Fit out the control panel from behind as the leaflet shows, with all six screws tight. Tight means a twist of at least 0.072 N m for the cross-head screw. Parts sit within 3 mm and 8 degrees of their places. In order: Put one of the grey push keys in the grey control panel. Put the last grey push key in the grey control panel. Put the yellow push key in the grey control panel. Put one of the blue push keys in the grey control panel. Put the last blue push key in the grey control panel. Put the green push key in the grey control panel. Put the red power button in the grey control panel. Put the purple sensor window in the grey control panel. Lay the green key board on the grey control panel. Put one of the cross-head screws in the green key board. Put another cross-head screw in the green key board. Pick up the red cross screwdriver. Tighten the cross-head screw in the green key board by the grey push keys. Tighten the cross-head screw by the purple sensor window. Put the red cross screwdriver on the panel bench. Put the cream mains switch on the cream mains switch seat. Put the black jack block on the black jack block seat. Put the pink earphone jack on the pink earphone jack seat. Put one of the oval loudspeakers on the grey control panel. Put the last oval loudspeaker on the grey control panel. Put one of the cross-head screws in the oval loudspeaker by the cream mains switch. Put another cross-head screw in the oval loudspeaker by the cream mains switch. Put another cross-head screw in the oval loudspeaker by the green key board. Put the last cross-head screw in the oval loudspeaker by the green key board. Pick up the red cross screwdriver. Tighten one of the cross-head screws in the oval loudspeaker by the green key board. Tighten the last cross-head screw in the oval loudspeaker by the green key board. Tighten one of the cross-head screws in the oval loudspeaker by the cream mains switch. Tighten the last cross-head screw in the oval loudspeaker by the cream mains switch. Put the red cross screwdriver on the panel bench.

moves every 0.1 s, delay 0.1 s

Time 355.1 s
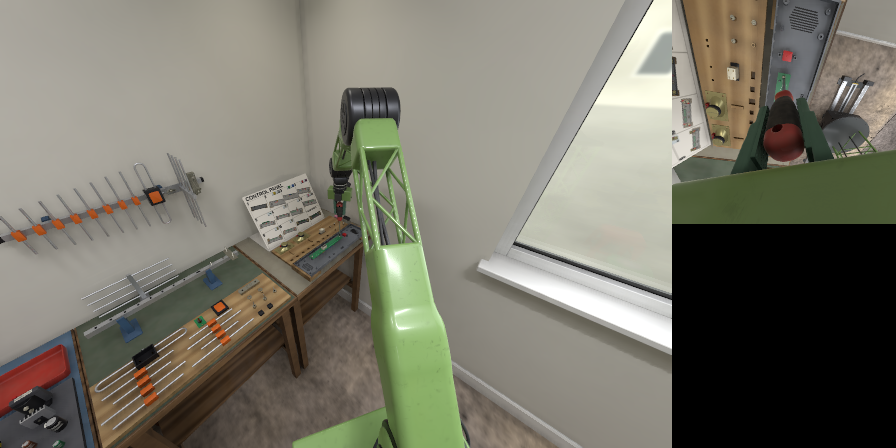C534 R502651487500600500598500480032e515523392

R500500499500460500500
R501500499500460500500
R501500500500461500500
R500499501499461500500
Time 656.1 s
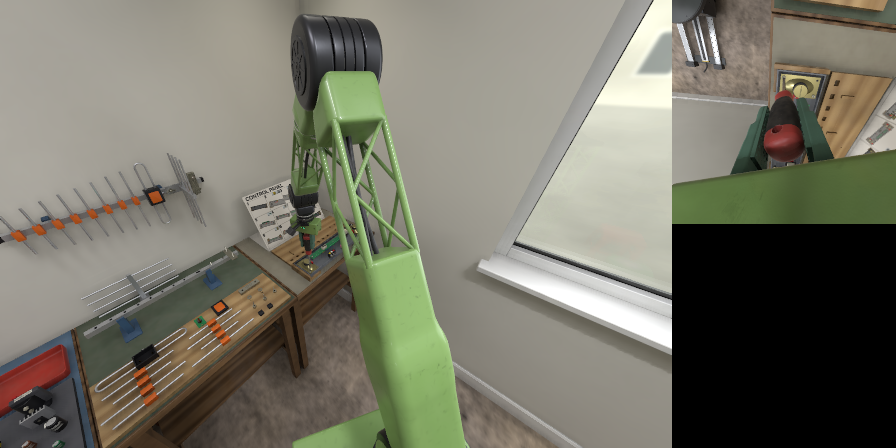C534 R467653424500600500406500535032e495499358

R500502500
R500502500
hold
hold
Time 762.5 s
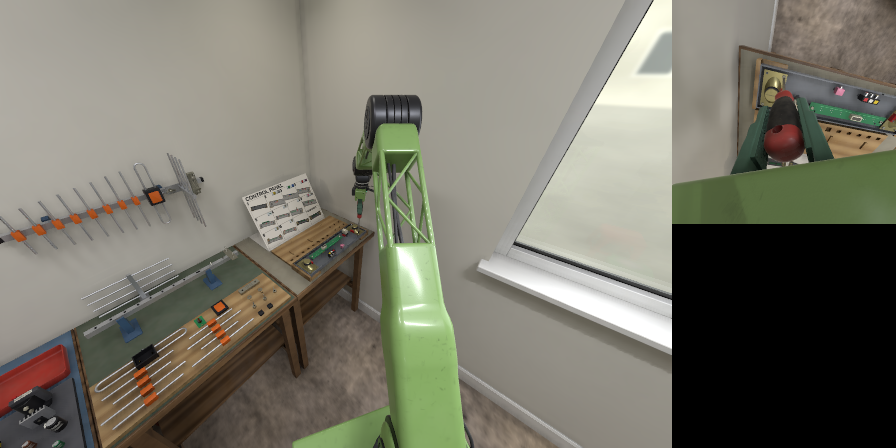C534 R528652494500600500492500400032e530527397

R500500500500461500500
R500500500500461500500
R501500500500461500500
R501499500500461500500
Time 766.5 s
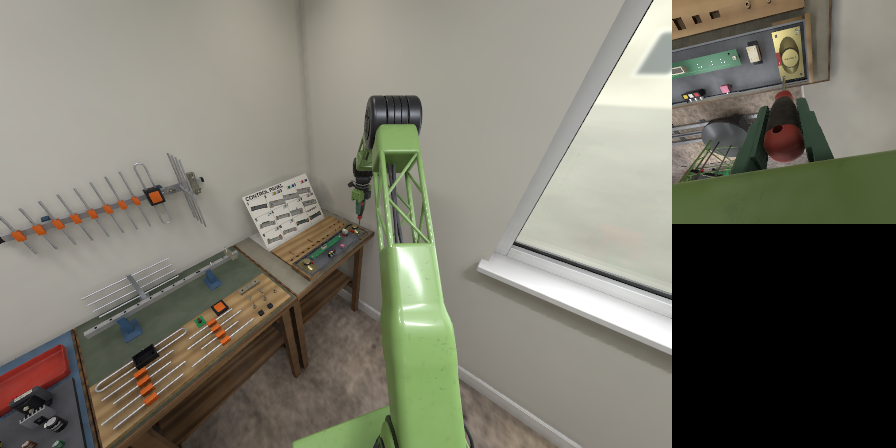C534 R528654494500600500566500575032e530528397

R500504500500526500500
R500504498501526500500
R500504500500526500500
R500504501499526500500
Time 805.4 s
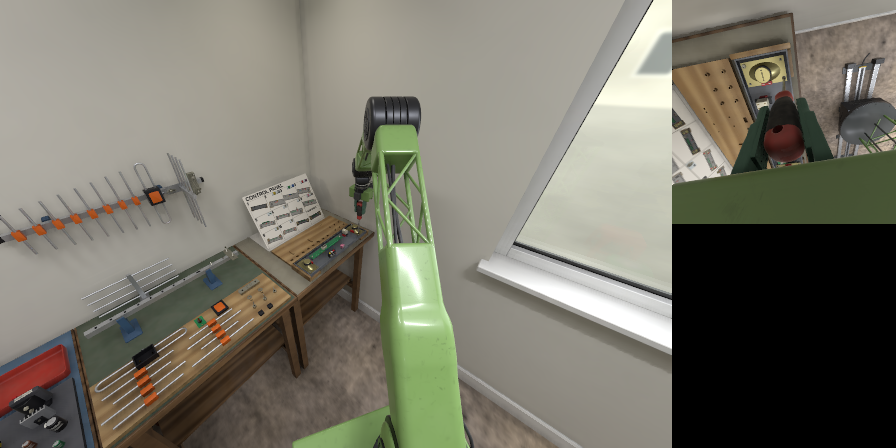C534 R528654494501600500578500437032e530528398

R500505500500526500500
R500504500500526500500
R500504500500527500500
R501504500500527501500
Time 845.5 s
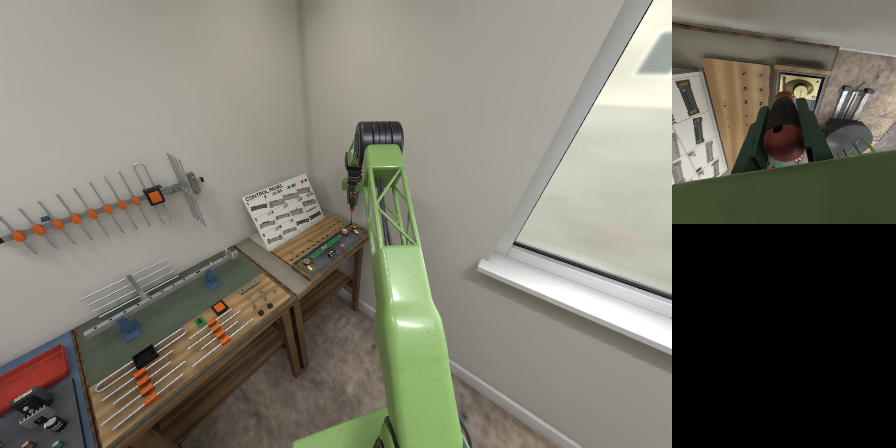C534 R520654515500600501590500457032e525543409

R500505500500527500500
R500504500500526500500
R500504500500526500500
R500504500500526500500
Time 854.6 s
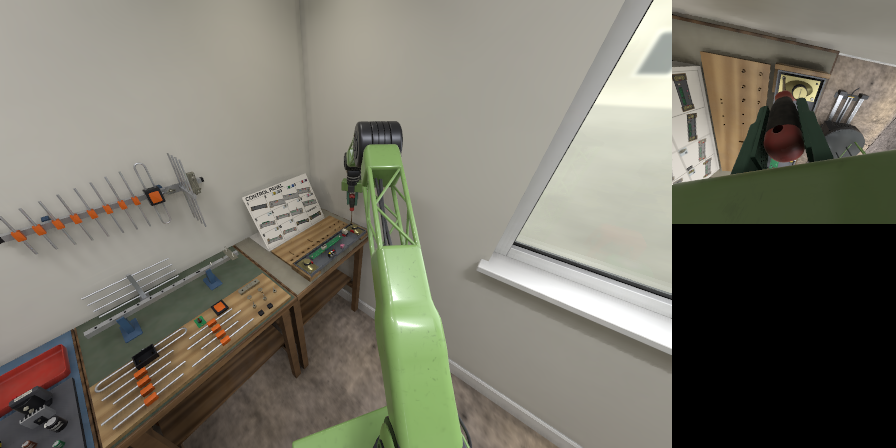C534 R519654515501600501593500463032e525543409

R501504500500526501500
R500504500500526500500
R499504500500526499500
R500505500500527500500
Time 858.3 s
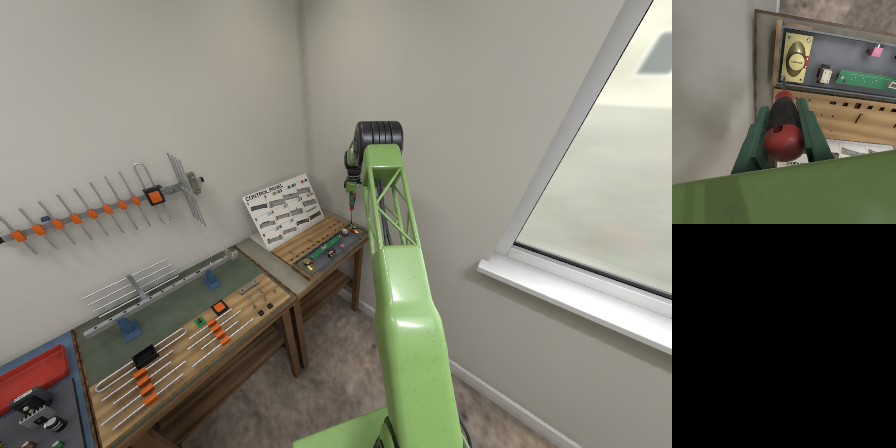C534 R520653515501600500483500401032e525543409

R500500500500461500500
R500500500500461500500
R500499500500460500500
R500499500500460500500
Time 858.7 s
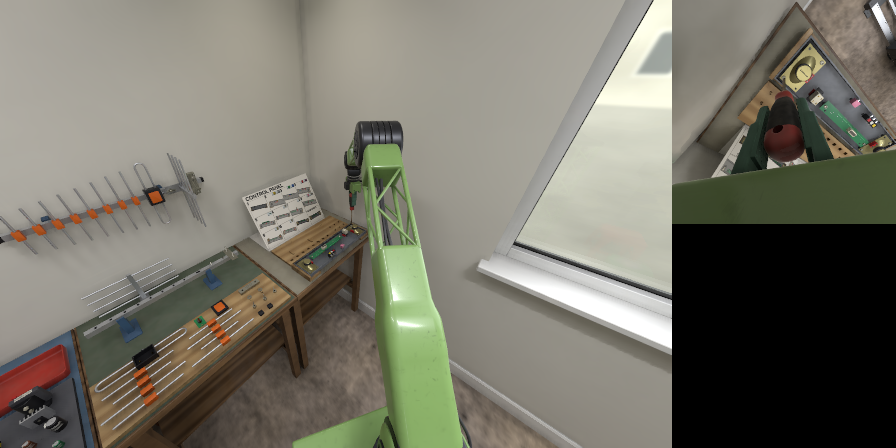C534 R520653515501600500542500409032e525543409

R500500500500461500500
R500500500500461500500
R500500500500461500500
R500500500500461500500
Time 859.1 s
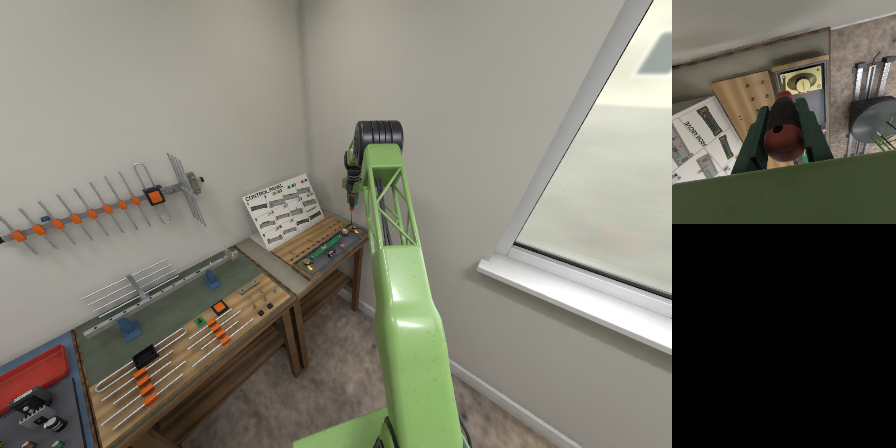C534 R520653515500600500587500450032e525543409

R500500500500461500500
R500499500500460500500
R500499500500460500500
R500500500500461500500
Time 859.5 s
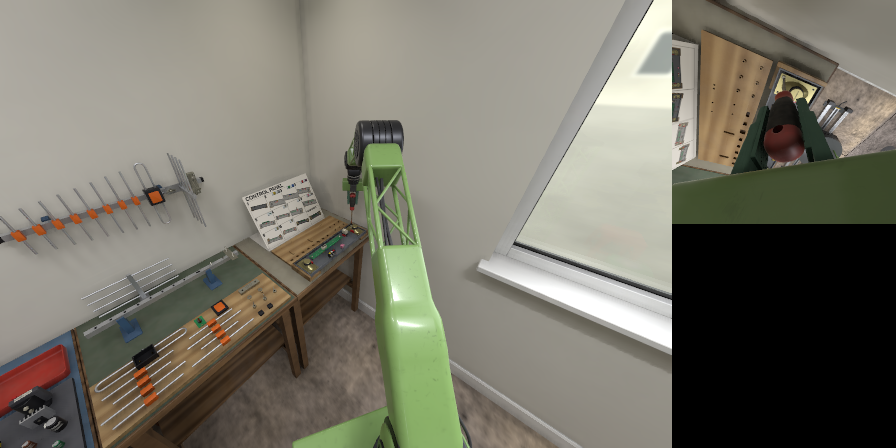C534 R520653515500600501600500502032e525543409

R500500500500461500500
R500500500500461500500
R500500500500461500500
R500500500500460500500
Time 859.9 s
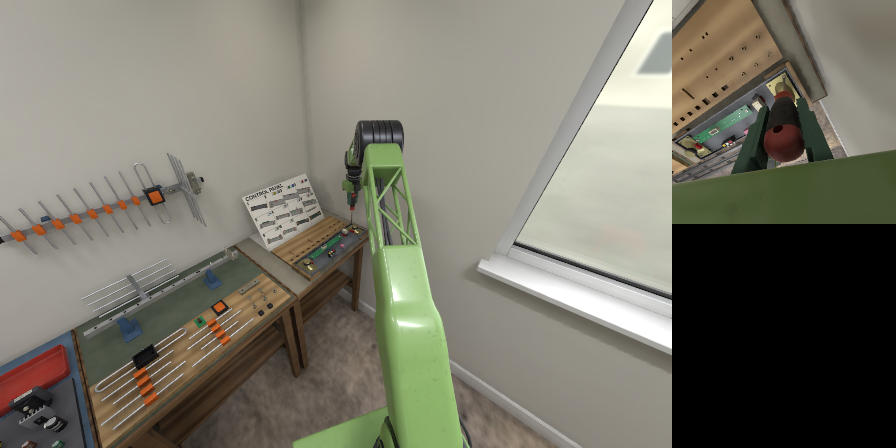C534 R520653515500600500581500558032e525543409

R500500500500469500500
R500499500500486500500
hold
hold
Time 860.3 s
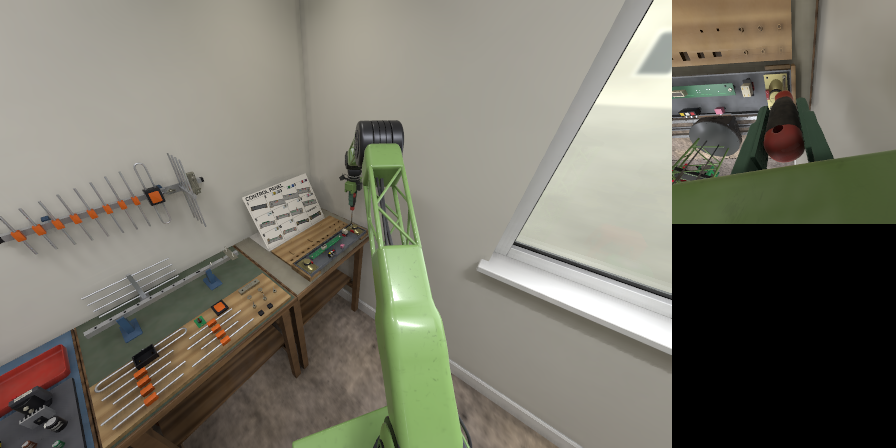C534 R519653515499600500549500587032e526543409

R500500500
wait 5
R500500501
hold
hold
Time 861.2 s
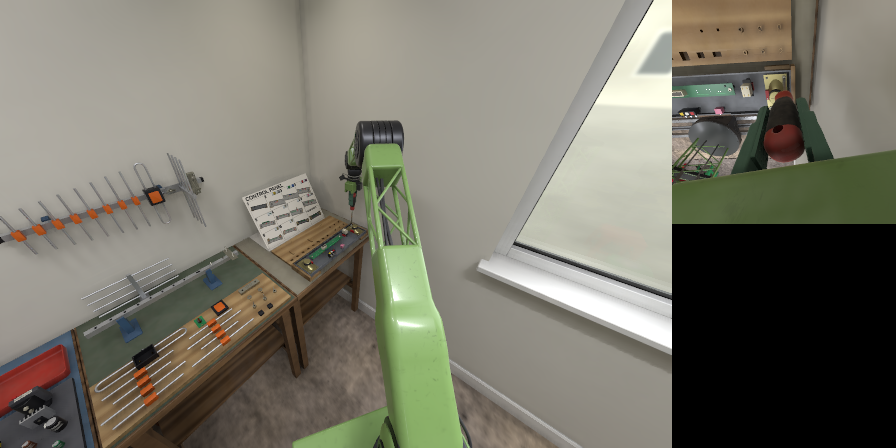C534 R520653515499600500549500587032e526543409

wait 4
R500500500
R500501500
R500502500
R500503500
R500502500
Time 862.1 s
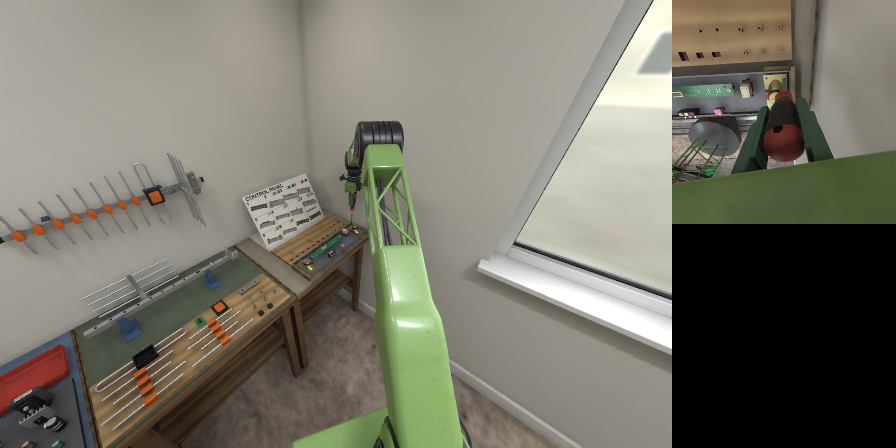C534 R519654515499600500549500587032e526543409

R500502500
R501502500
hold
hold
R500503500
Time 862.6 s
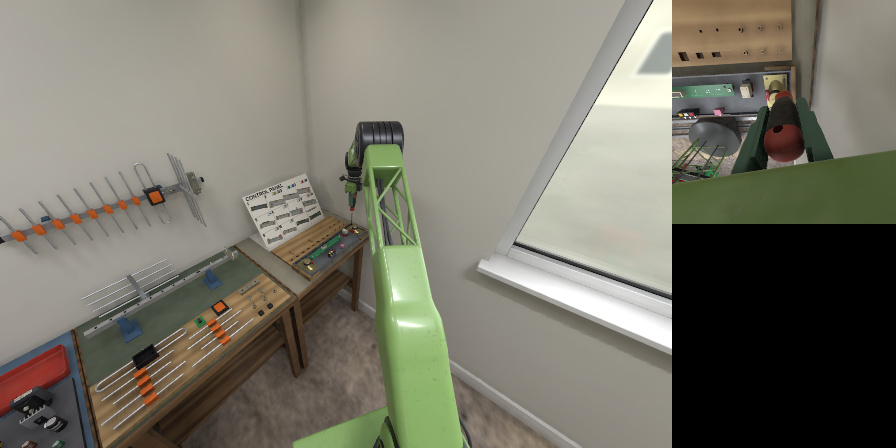C534 R520654515499600500549500587032e526543409

hold
R500502500
hold
R500503500
R500504500
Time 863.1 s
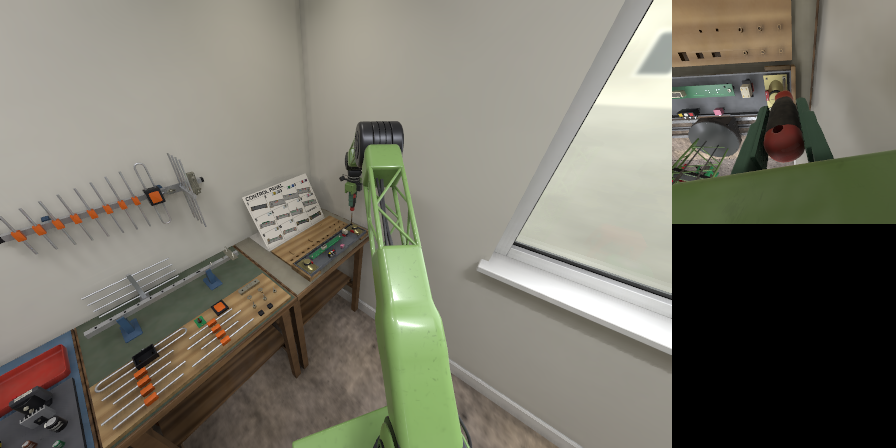C534 R519654515499600500549500587032e526543409

hold
R500504500500506499500
R500504500500516499500
R501504500500523500500
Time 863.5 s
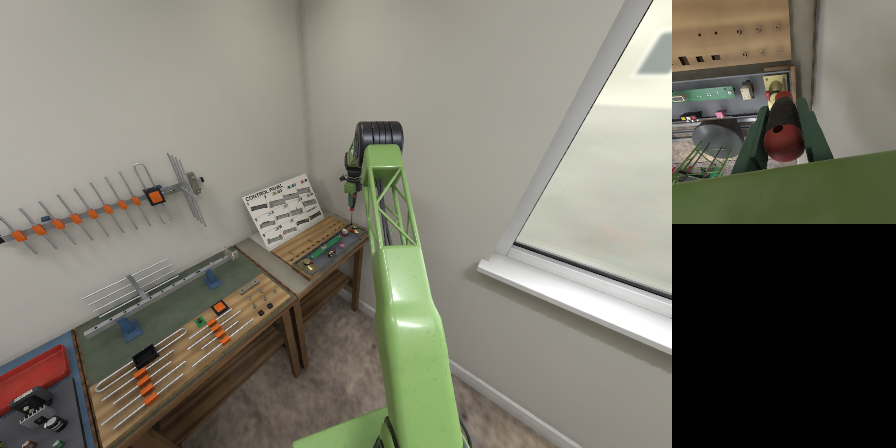C534 R519654515500600501559500581032e525543409

R500504500500526500500
R501504500500527500500
R499504500500526499500
R500504500500526500500
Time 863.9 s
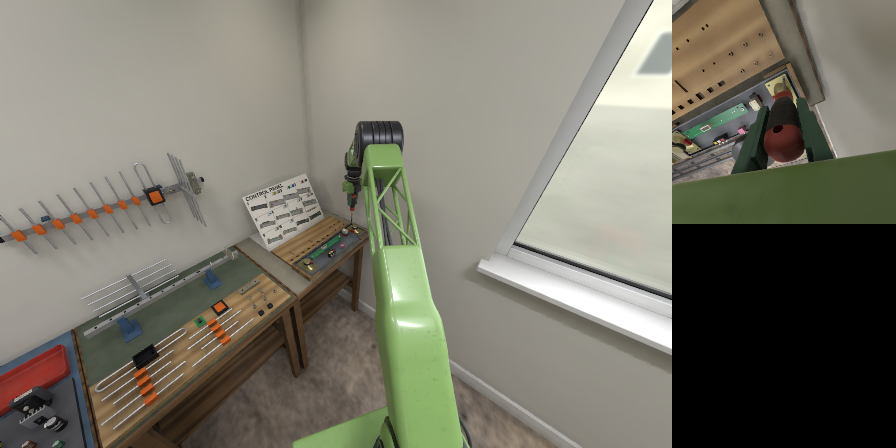C534 R519654515500600501586500552032e525543409

R500504501499526500500
R500504500500526500500
R500504500500527500500
R500504500500527500500
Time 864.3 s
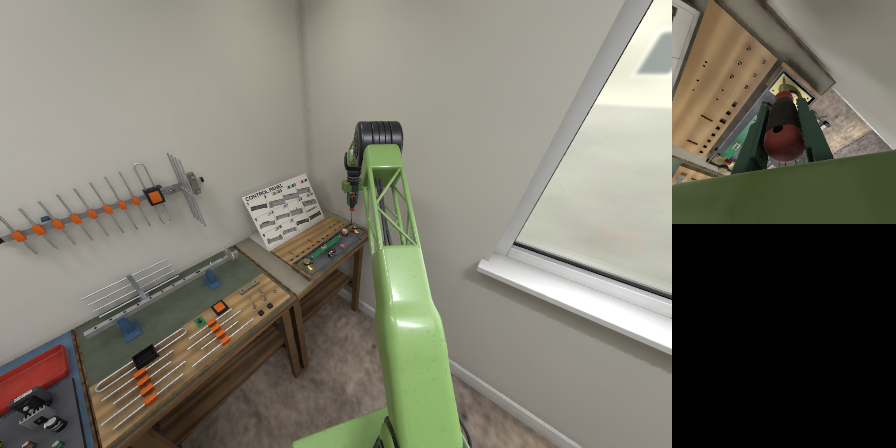C534 R519654515500600501599500514032e525543409

R500504501499526500500
R500504500500526500500
R500504500500526500500
R500504500500526500500
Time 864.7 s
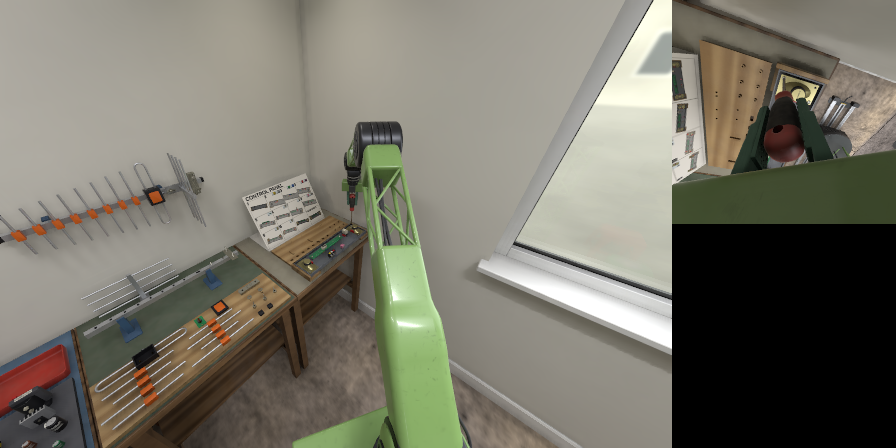C534 R519654515501600501597500475032e525544409

R500504500500527500500
R500505500500527500500
R501504500500526501500
R501504500500526501500
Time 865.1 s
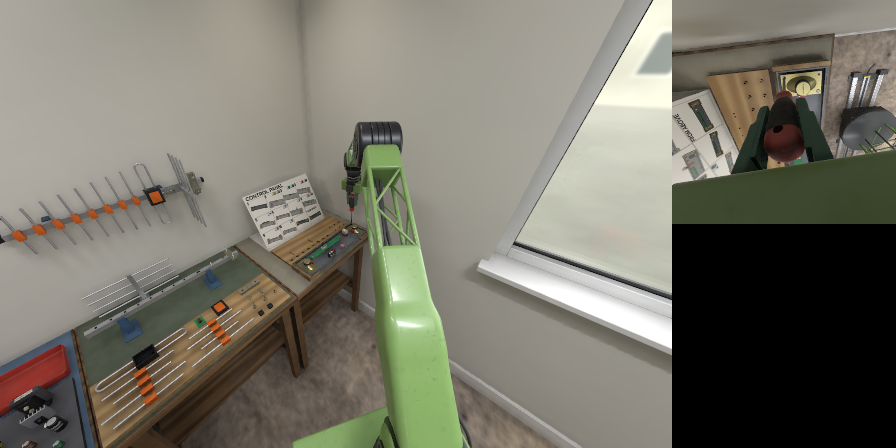C534 R520654515501600500579500439032e525544409

R500505500500526500500
R499504500500526499500
R500504500500526500500
R501504500500526501500
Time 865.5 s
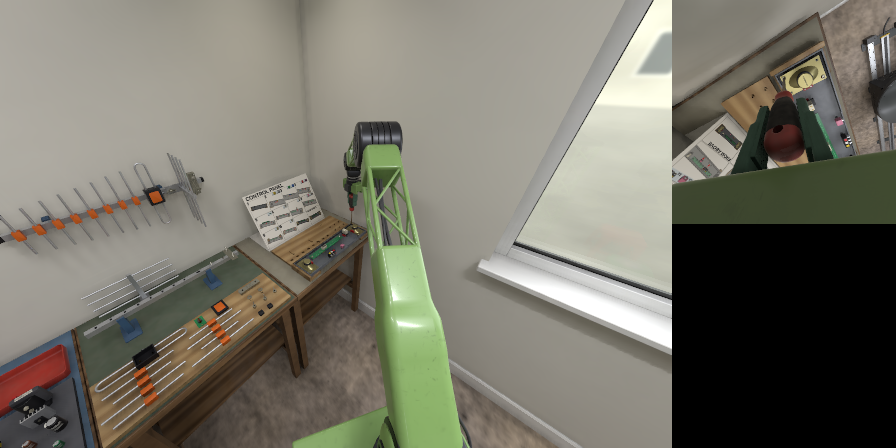C534 R520654515501600501549500413032e525543409

R501505499500527501500
R500505499500527500500
R500504501499526500500
R500504501499526500500
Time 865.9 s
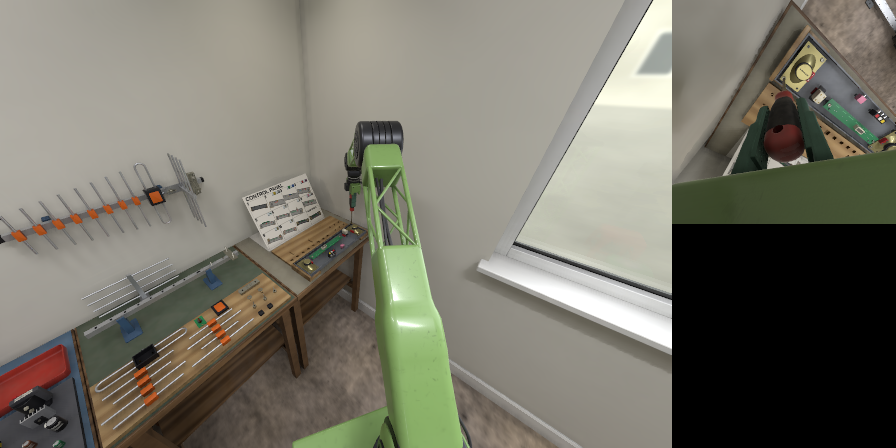C534 R520654515500600500511500401032e525544409

R500504499500526500500
R500504500500526500500
R500504501499527500500
R500505499500527500500
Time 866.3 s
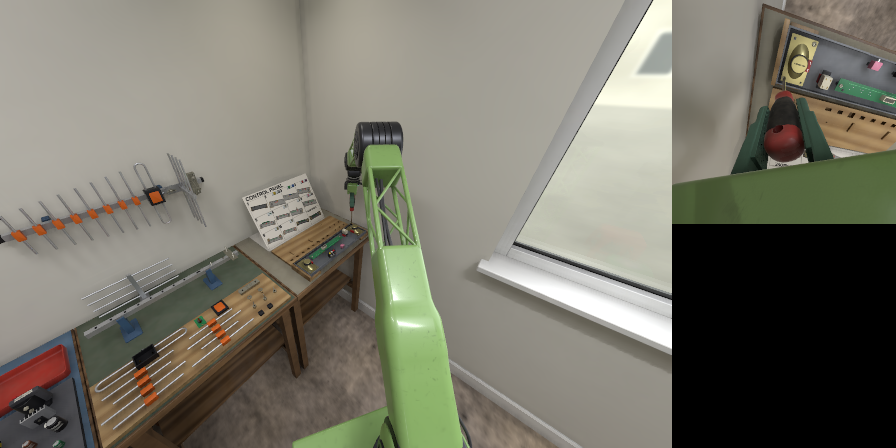C534 R520654515500600499471500404032e525544410

R500504498501526500500
R500502499500519500500
R500500500499507500500
R500500501499498500500
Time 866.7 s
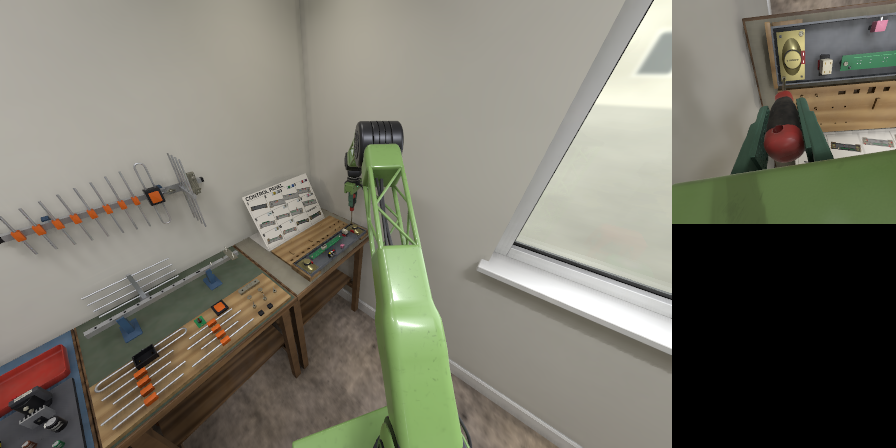C534 R520654514500600501447501415032e525543409

R500499501499496500500
R500499499500497500500
R500498498
R500497499
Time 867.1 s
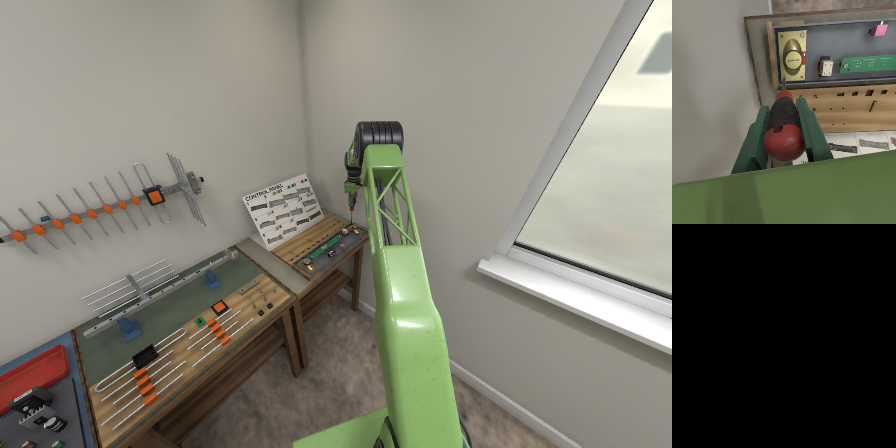C534 R520653514500600501451501413032e525543409

R500498501
R500498501
hold
hold
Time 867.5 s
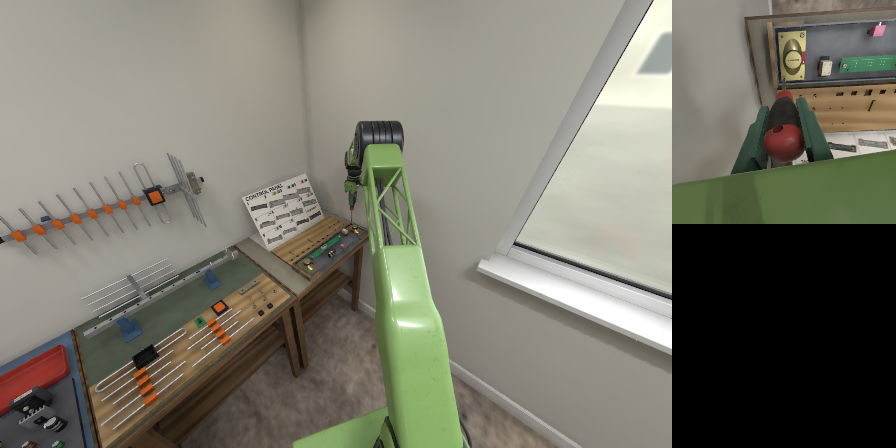C534 R520653514500600500451500413032e525543409

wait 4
R499500500500500499500
R499500500500491499500
R500499500500475500500
R501499500500464500500
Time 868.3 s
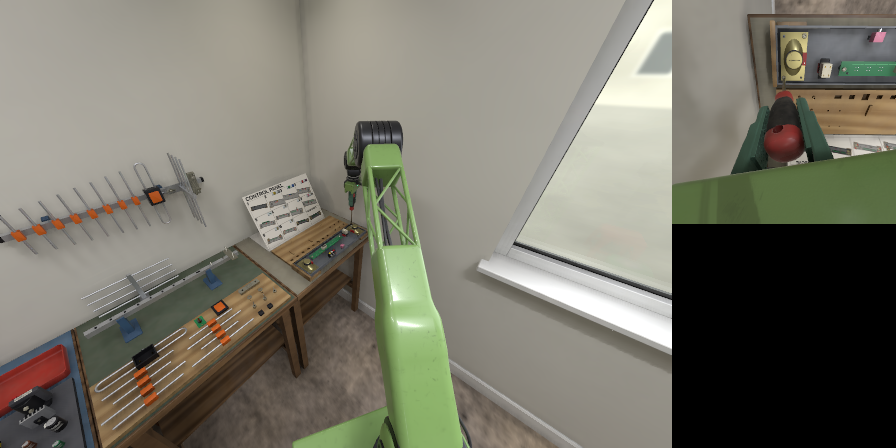C534 R520653514501600500467500405032e525543409

R500500500500461500500
R500500500500461500500
R501499500500461500500
R500499500500461500500
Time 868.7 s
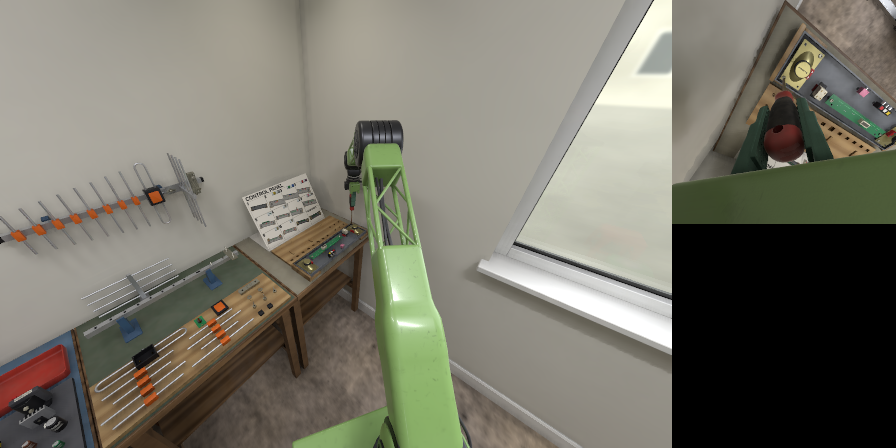C534 R520653515501600501527501404032e525543409

R500500500500460500500
R500500500500460500500
R500500500500461500500
R498500500500461499500
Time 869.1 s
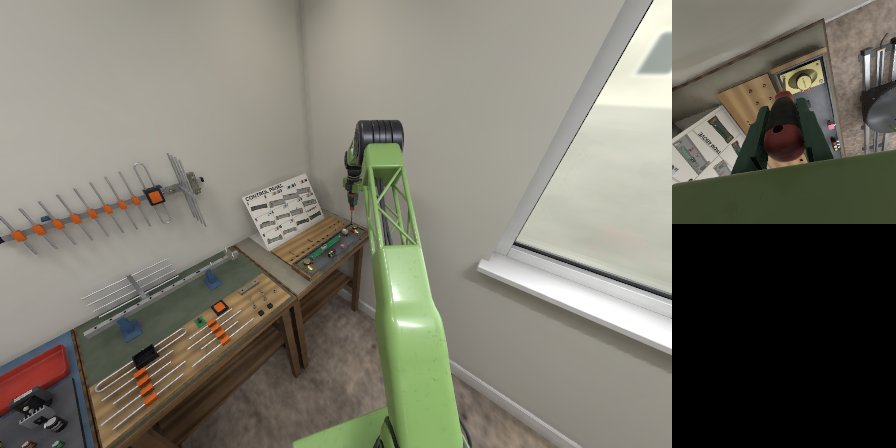C534 R520653515500600501578501437032e525542408

R499500500500461499500
R501499500500461500500
R501500502499461500500
R500500501499460500500
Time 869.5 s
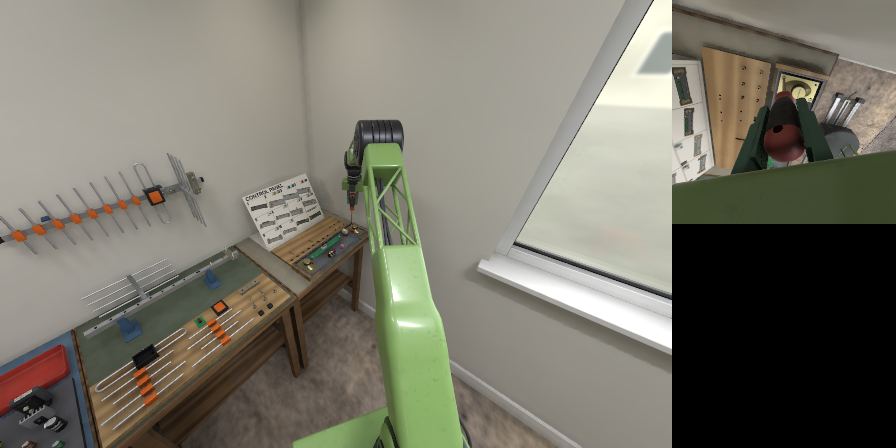C534 R520652515500600501600500493032e525543409

R499501500500460500500
R500499499500461500500
R500499500500461500500
R500500500500461500500
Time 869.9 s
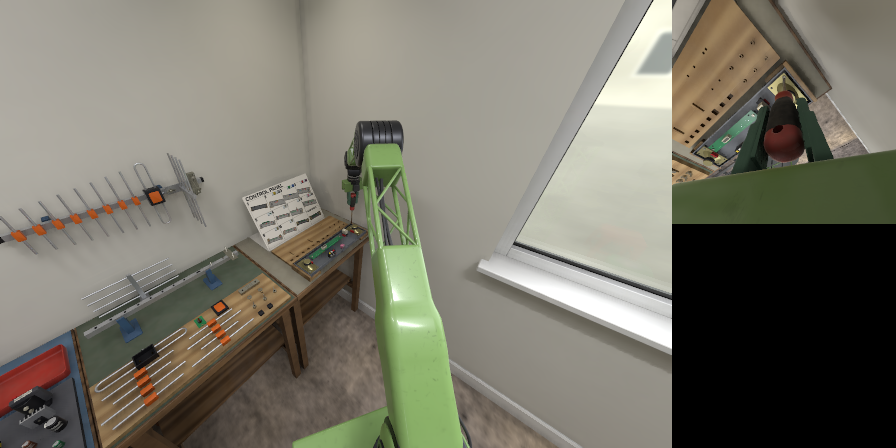C534 R519653515500600500586500551032e525543409

R500499500500461500500
R499500500500460500500
R500501500500469500500
R500500500500486500500
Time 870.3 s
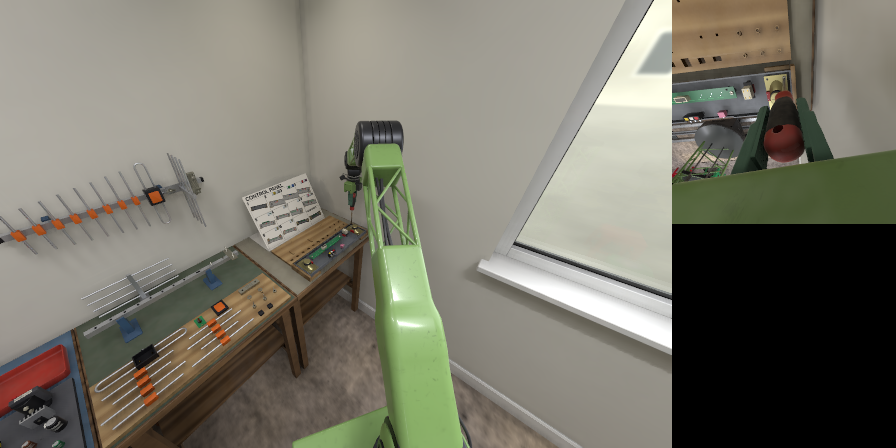C534 R519653515500600500545500589032e525543409

R500499500
hold
hold
hold
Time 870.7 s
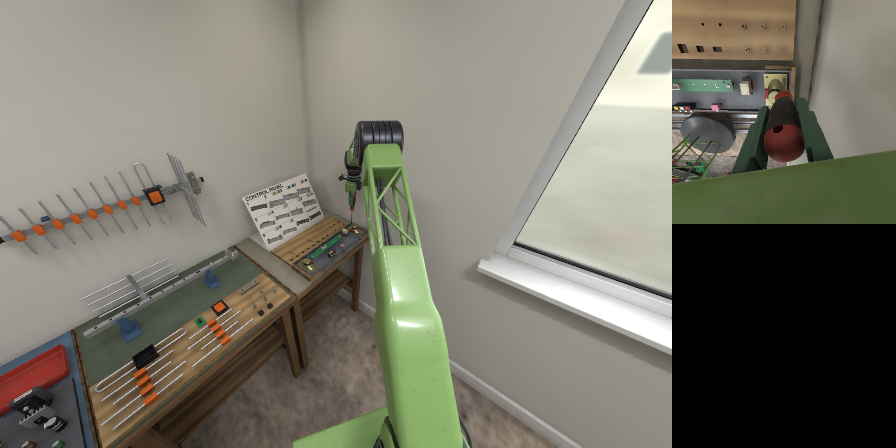C534 R519653515500600500543500590032e525543409

hold
R500501500
R500502500
R500503500
R500502500
R500502500
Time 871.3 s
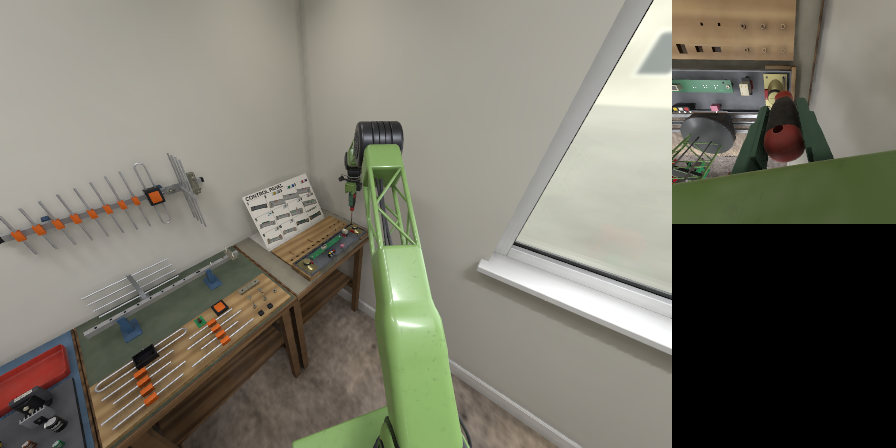C534 R519654515500600500543500590032e525543409

R500502500
R500503500
hold
hold
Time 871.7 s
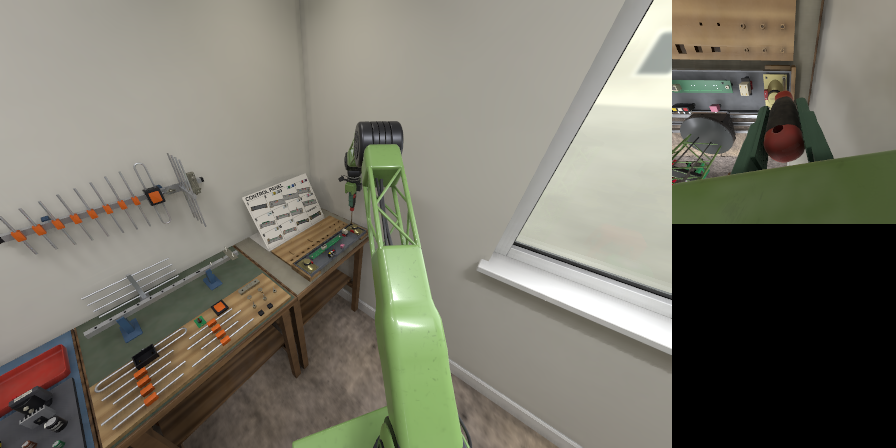C534 R519654515500600500543500590032e525543409

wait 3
R500503500
hold
R500504500
R500504500500502500500
R500504500500511500500
R500504500500521500500
R500504500500525500500
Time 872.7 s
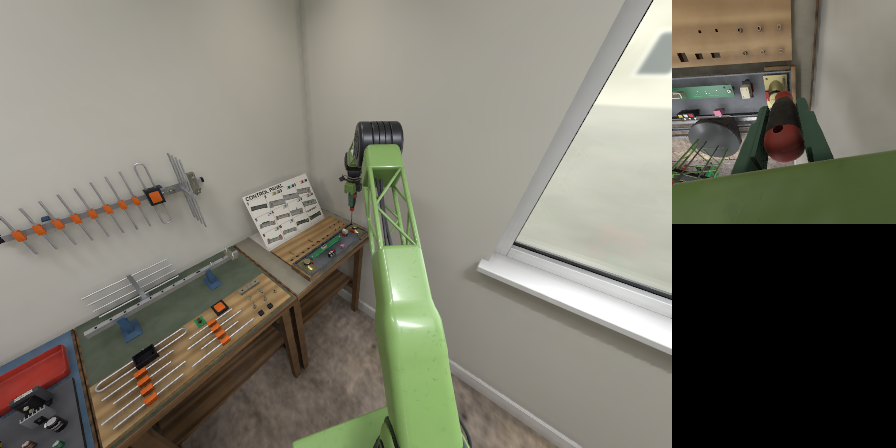C534 R519654515500600501558500582032e525543409

R500505500500526500500
R500504500500526500500
R500504500500526500500
R500504500500526500500
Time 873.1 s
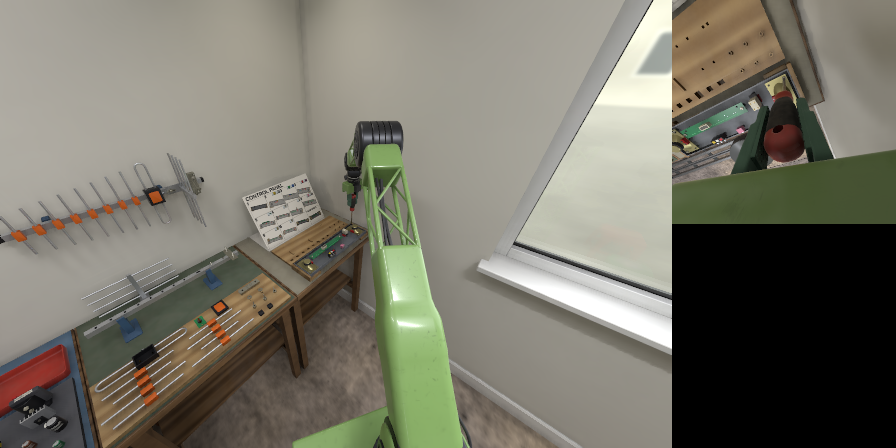C534 R519654515500600501585500553032e525543409

R500504500500526500500
R500504500500527500500
R500505500500527500500
R500504500500526500500
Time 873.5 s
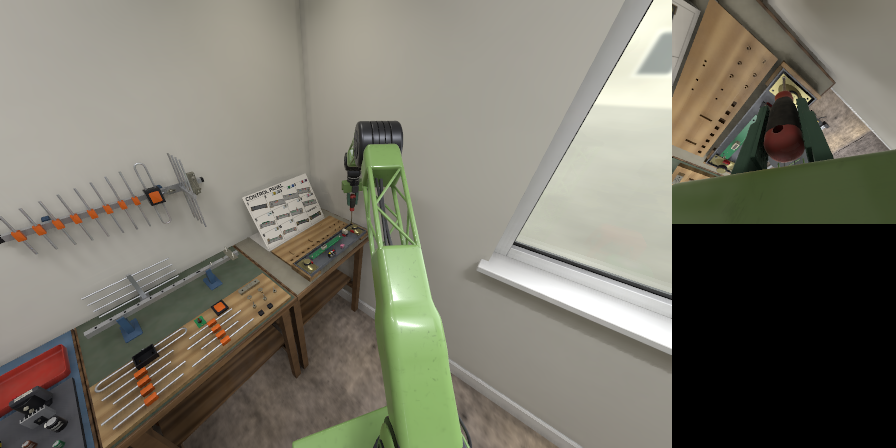C534 R519654515500600501599499515032e525543409

R500504500500526500500
R501504500500526501500
R501504500500526501500
R500504500500527500500
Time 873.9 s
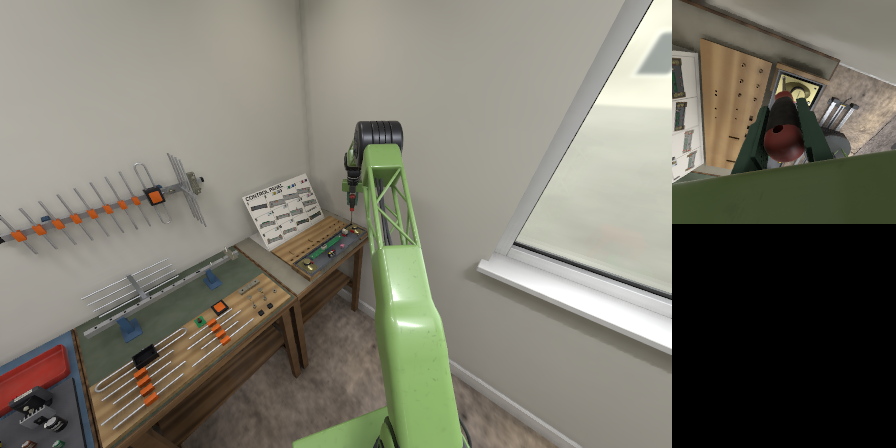C534 R520654515500600501597500476032e525543409

R500505500500527500500
R500504500500526500500
R500504501499526500500
R500504501499526500500
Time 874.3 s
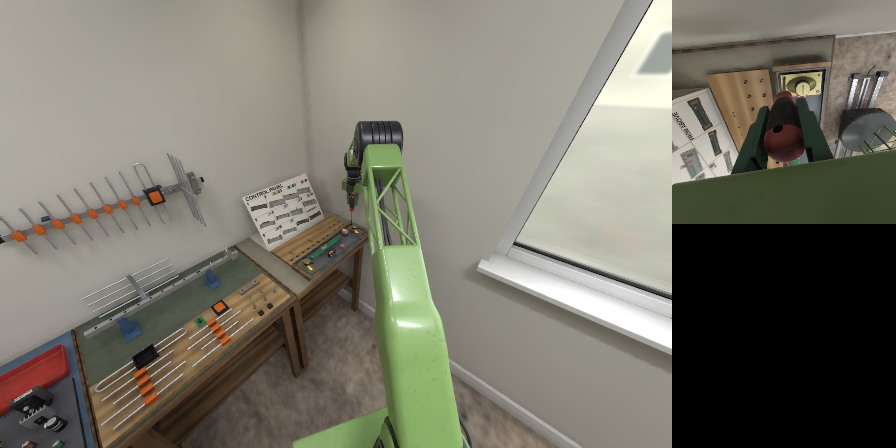C534 R520654515501600501580500440032e525544409

R500505500500526500500
R500504499501526500500
R500504500500526500500
R500504500500527500500
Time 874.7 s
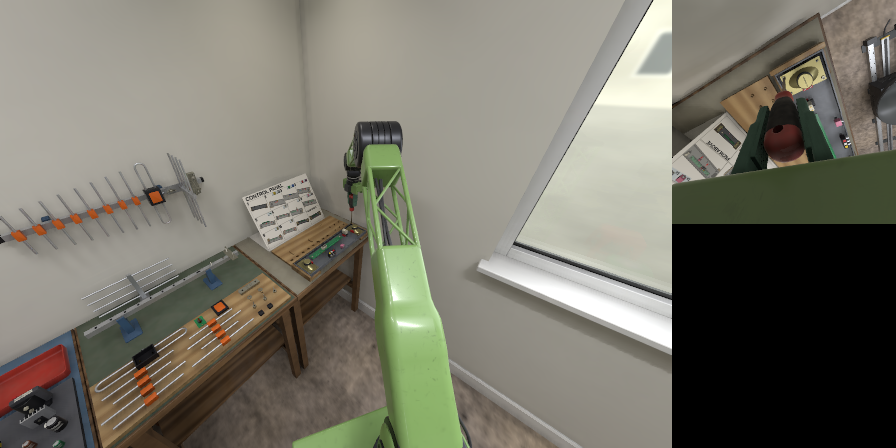C534 R520654515501600501550500414032e525544409

R501505500500527501500
R500504500500526500500
R500504500500526500500
R500505500500526500500
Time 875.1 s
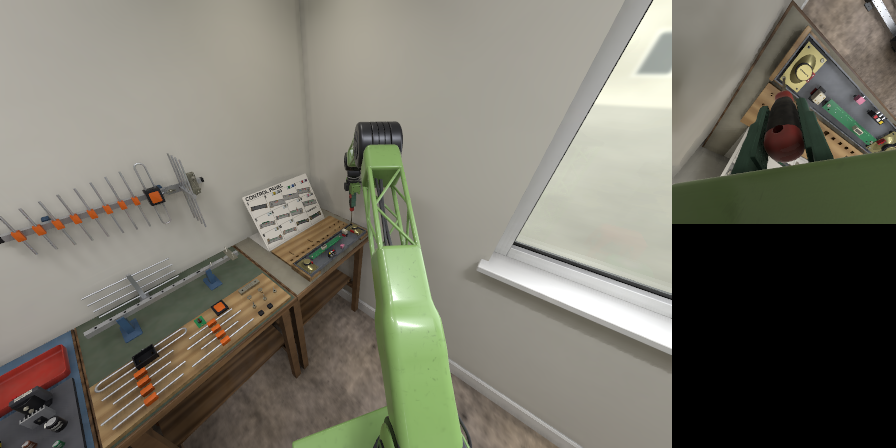C534 R520654515501600500512500401032e525544409

R501504500500526501500
R500504500500526500500
R500504500500527500500
R500505500500527500500
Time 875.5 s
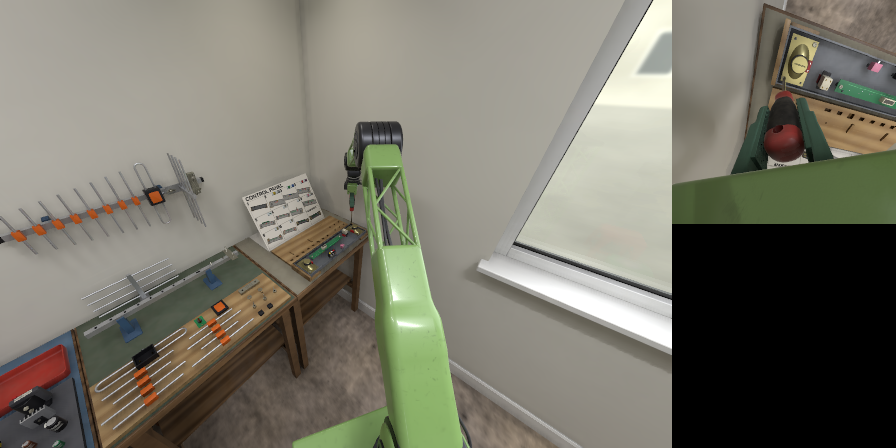C534 R520654515501600500477501403032e525544409

R500504500500524500500
R500500500500513500500
R501499501499501500500
R500498500500497500500
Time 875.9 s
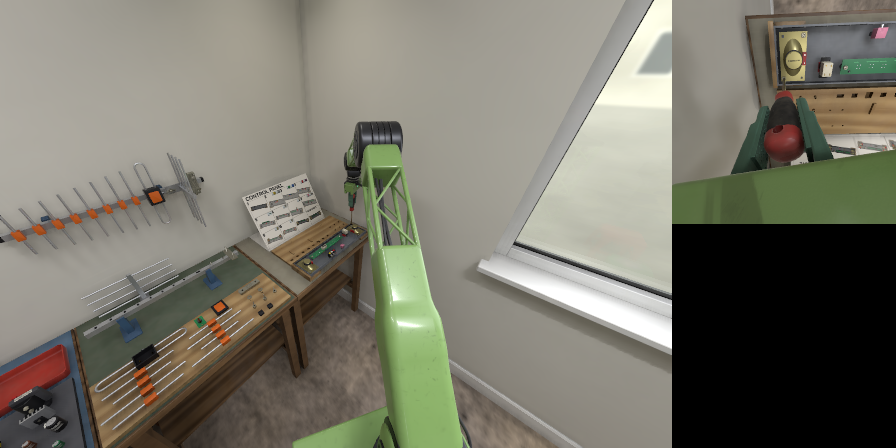C534 R520654515501600500454500411032e525544409

R500499500500496500500
R501498500
R501498500
hold
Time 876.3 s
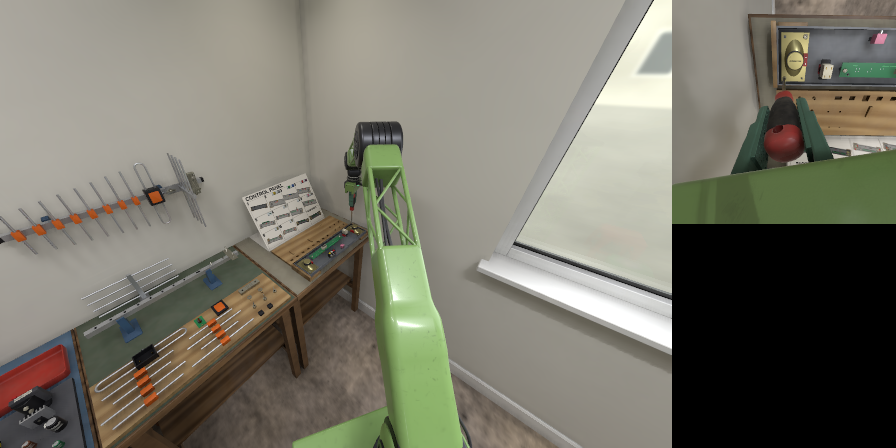C534 R520653515500600500457500410032e525543409

R499498500
hold
R500499500
hold
hold
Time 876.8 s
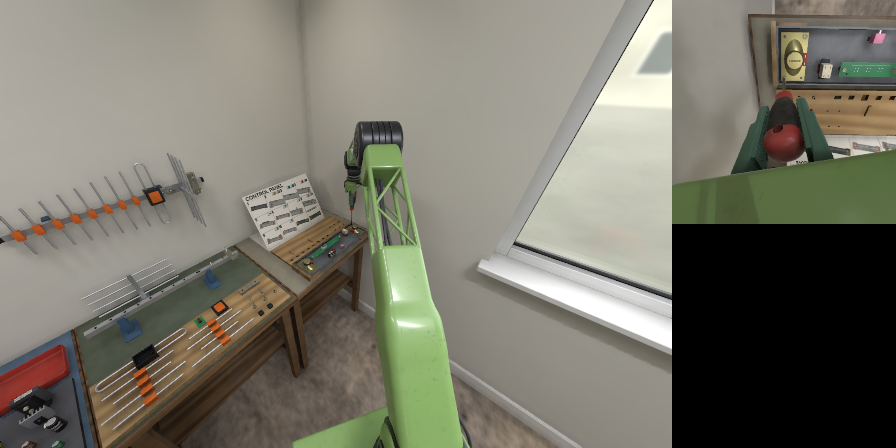C534 R520653515501600500457500410032e525543409

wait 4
R500500500500497500500
R500500500500483500500
R500500500500468500500
R500499500500462500500
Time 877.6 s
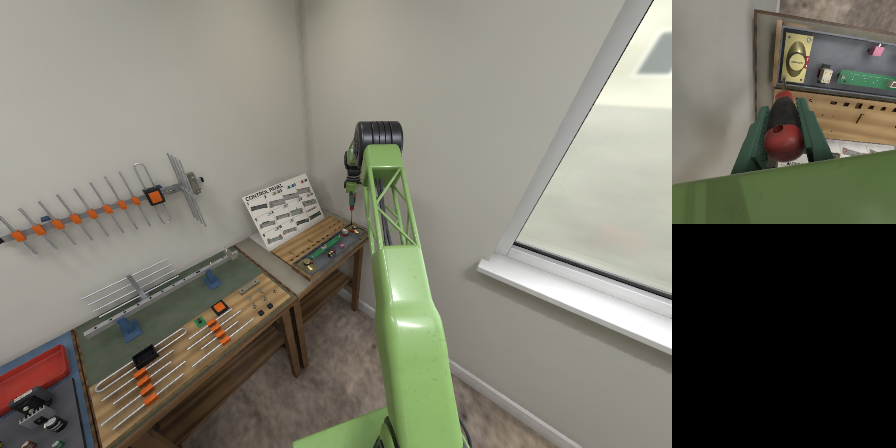C534 R520653515501600500481500402032e525543409

R500499500500461500500
R500500500500461500500
R500500500500461500500
R500499500500461500500
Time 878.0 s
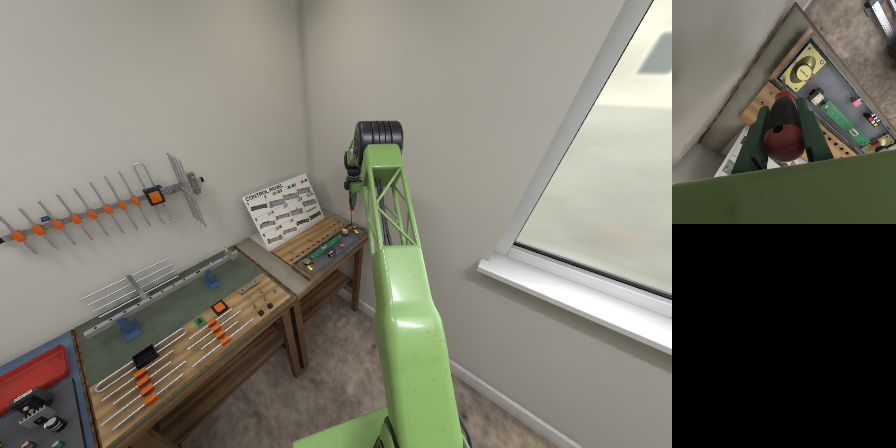C534 R520653515501600500534500406032e525543409

R500499500500461500500
R500500500500460500500
R500500500500460500500
R500500500500461500500
